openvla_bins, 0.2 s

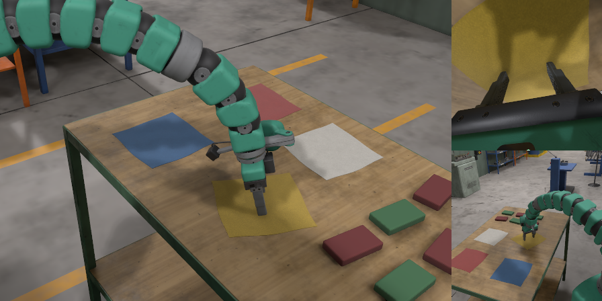R 80 110 1203, 20 81 54, 1 -56 83, 69. Camera 1627, 4 -83 -56

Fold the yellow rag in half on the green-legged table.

128 128 129 128 128 128 150
